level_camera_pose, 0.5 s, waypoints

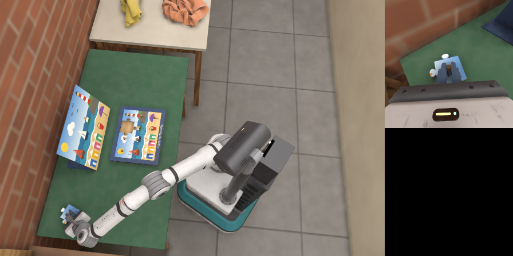R -563 1516 194, -63 58 51, 63 0 78, 10. Base. Camera 1560, 1 92 39, 100 -1 0
R359879298437558551563500578010 B500500500

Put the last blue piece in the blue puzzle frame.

R373868317428564528536499593000
